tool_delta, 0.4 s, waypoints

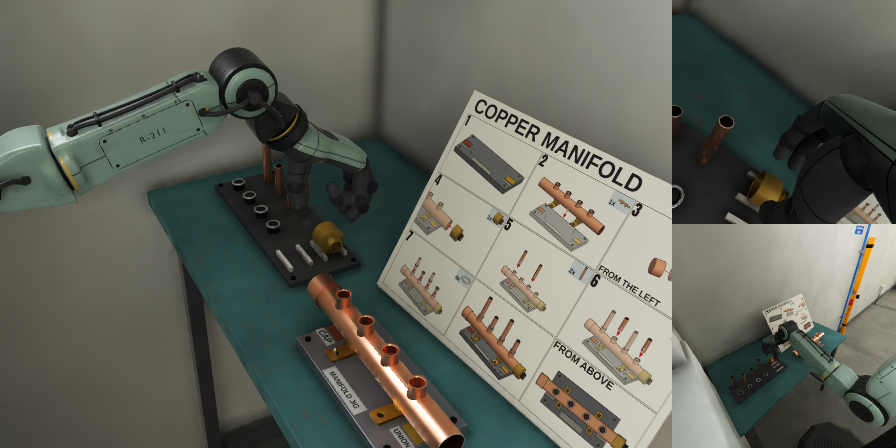R -13 565 909, 0 100 0, 89 0 46, 48, tips 20 23 149, 31 89 150, 8 90 150, -13 48 80. Base. Camera 641, 0 54 84, 100 0 0

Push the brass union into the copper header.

R500501528500500500493t500505500i500495500m500495500r500500499 B500500500
